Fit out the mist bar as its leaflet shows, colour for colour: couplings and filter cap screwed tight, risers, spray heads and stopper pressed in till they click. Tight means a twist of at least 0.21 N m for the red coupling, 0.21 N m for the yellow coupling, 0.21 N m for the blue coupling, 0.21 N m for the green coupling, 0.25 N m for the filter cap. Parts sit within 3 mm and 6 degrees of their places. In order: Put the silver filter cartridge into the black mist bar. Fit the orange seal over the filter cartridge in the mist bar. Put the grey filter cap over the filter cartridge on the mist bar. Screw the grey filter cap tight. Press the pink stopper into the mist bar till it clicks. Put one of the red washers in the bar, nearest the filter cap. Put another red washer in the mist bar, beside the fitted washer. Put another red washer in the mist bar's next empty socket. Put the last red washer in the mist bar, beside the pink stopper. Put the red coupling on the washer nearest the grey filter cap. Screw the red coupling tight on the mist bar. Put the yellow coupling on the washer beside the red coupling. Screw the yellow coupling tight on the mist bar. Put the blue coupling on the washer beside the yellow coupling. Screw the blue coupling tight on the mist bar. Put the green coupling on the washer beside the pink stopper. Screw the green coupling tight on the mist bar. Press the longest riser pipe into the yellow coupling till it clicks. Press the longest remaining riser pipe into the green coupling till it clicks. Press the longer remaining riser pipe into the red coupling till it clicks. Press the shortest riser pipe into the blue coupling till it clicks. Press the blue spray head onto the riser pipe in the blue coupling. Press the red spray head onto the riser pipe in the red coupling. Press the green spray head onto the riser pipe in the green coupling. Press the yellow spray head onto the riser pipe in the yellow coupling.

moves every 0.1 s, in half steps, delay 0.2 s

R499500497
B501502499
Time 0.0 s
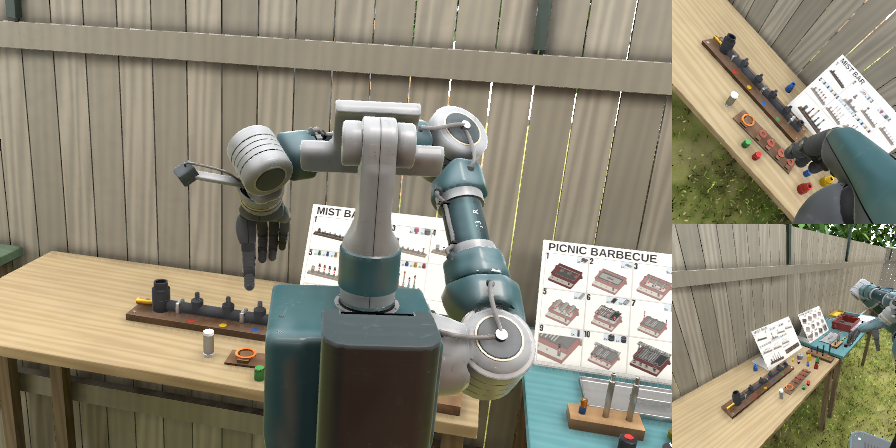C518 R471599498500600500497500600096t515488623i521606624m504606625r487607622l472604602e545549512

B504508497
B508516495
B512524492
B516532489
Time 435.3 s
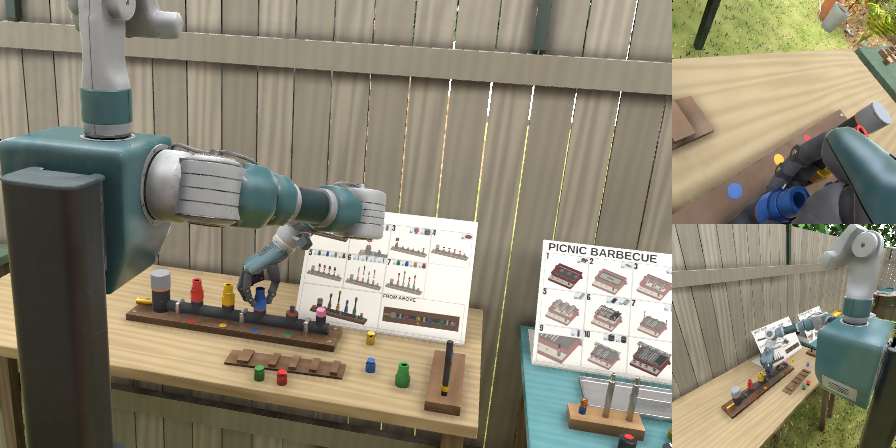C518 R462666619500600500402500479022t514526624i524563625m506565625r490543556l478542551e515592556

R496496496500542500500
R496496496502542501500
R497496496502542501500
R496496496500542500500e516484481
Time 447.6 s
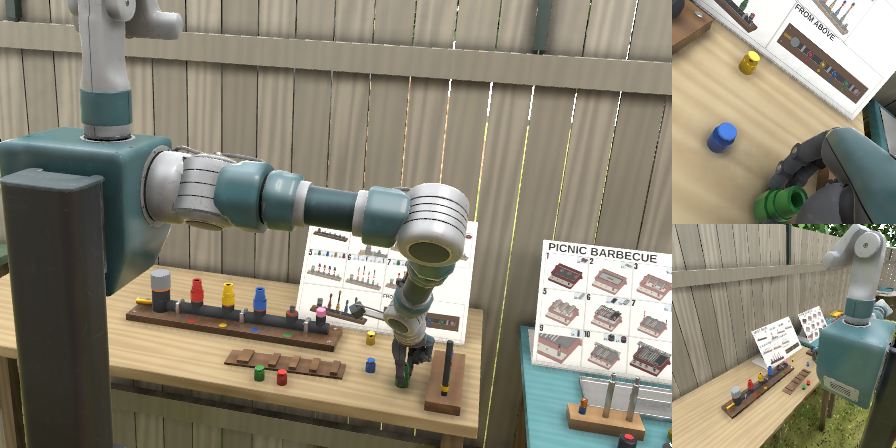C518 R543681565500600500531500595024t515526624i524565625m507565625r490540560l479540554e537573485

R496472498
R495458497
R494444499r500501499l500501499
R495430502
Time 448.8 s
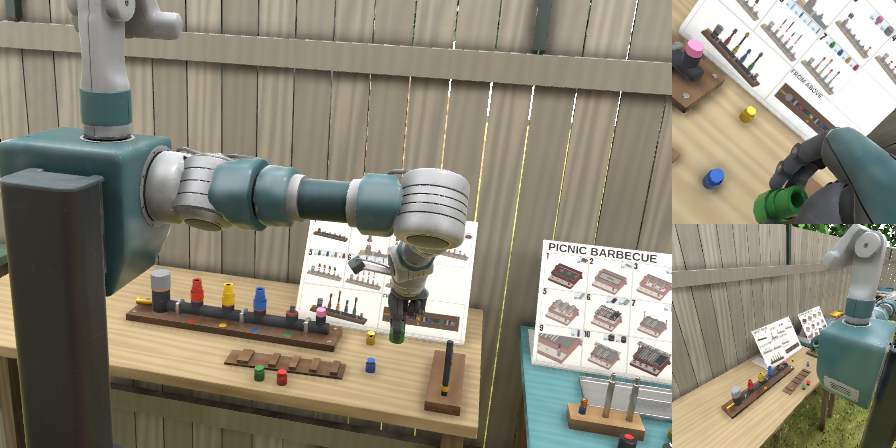C518 R538657569500600500512500599024t515526624i524565625m507565625r490542556l478542551e534564475

R466498523500462500500
R465496525500462500500
R465496525500462500500
R467498526502462501500
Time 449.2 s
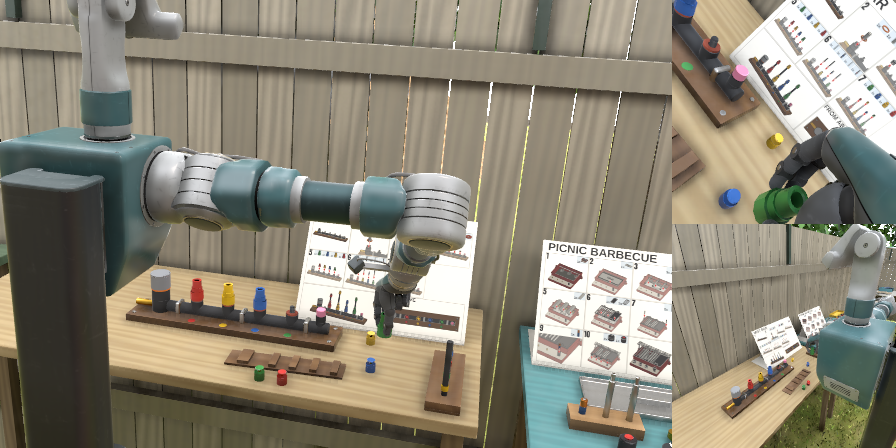C518 R532657574500600500484500599024t515526624i524565625m507565625r490542556l478542551e535567479

R468498524502462501500
R466496523500462500500
R466496523501462498500
R466496523501462498500
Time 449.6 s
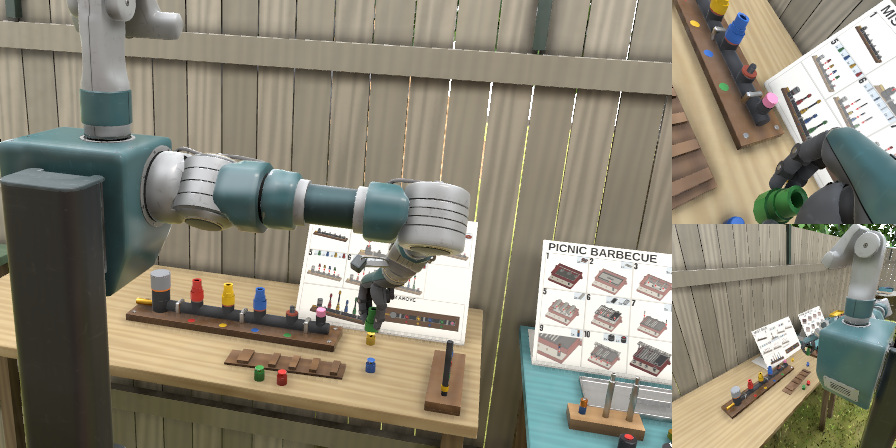C518 R526657579500600500458500591024t515526624i524565625m507565625r490542556l478542551e537571485

R469496522500462500500
R469496522500462500500
R468496524500462500500
R468496524500462500500e503516548
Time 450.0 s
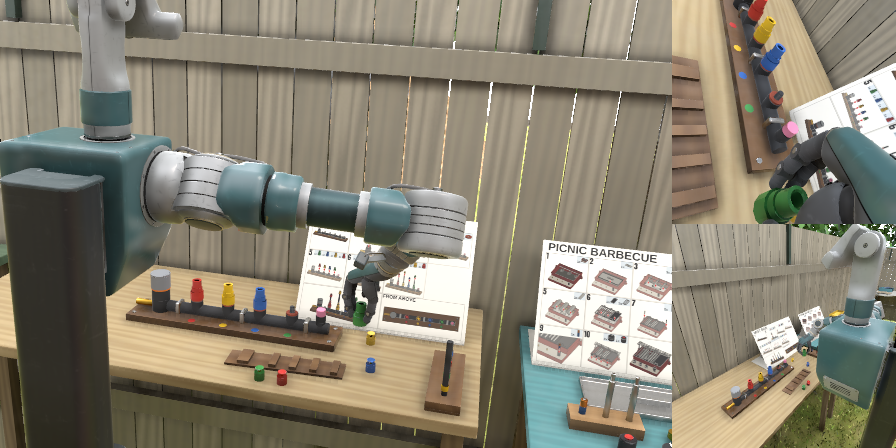C518 R520656584500600500435500576024t515526624i524565625m507565625r490542556l478542551e538575492

R468496524500462500500
R470496525500462500500
R467498521498462499500
R467498521500464500500
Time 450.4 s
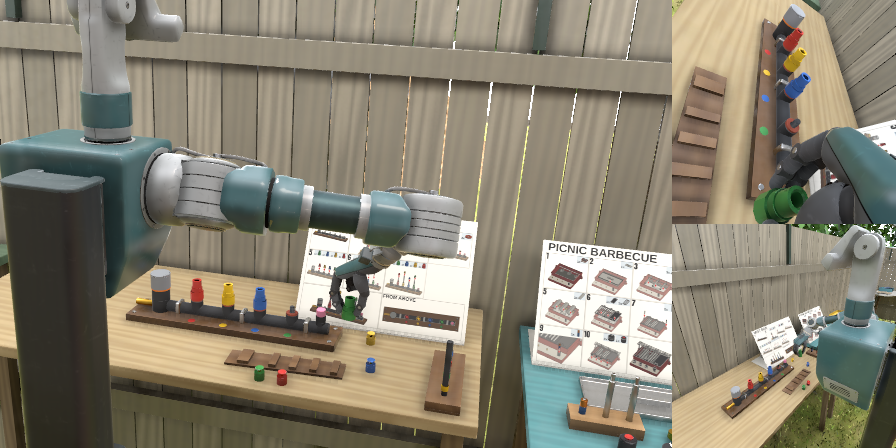C518 R513656590500600501416500555024t515526624i524565625m507565625r490542556l478542551e538579502

R467496521500464500500
R469498522500462500500
R468498524501462498500
R466498523501462498500
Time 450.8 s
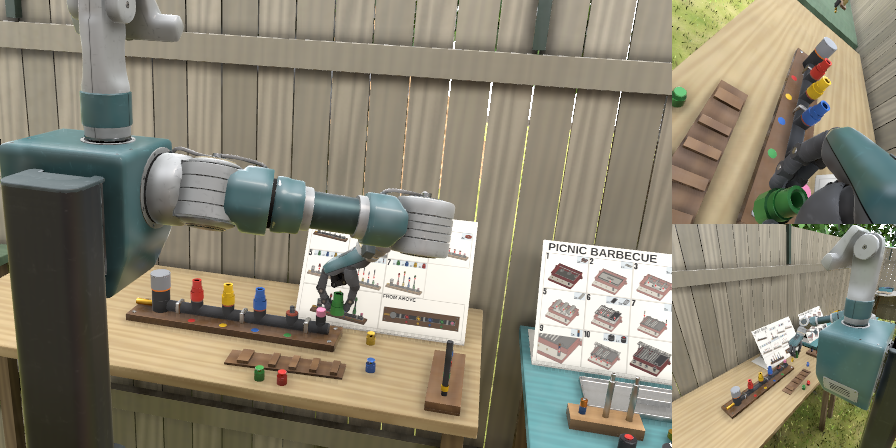C518 R507656595500600500405500531024t515526624i524565625m507565625r490542556l478542551e537583512

R466496523498462499500
R469496522498462499500
R468496524500462500500
R469498522500462500500
